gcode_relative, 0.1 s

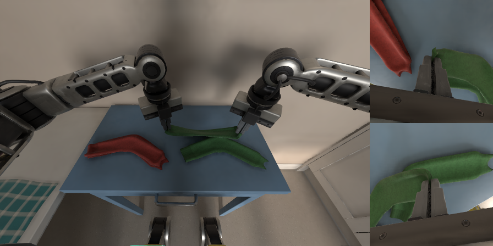R 379 -182 233, 3 5 -100, -52 -85 -5, 2. L 398 64 232, 2 -5 -100, 38 -92 5, 3. Base. Head 0 48. Camera 119 0 555, 67 0 -74, 1 -100 0

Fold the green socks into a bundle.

T1 G91 G1 X-9.2 Y-17.2 Z-4.8 A0.2 B-0.2 C0.0 S2.0
T2 G91 G1 X-9.1 Y-17.2 Z-3.9 A0.0 B0.0 C0.0 S5.4
